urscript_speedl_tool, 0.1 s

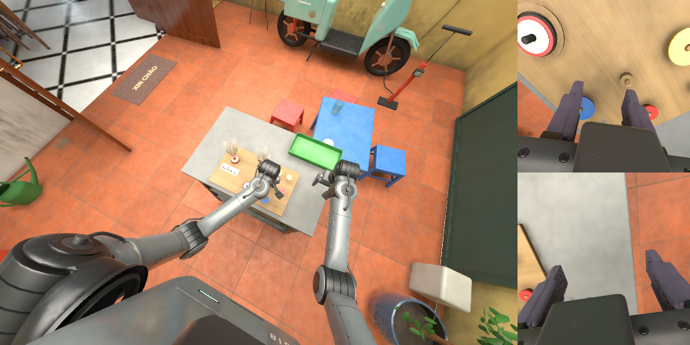R 307 769 224, 0 100 0, 90 0 -45, 94. L 40 806 240, 0 100 0, 95 0 32, 47. Camera 868, 0 93 36, 100 0 0

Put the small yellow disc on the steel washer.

speedl(in_tool([0.000, 0.000, 0.000, 0.00, 0.00, 0.00]), a=5) # right
rq_move(0) # right
speedl(in_tool([-0.011, 0.132, 0.000, 0.00, 0.00, 0.00]), a=5) # left
rq_move(127) # left
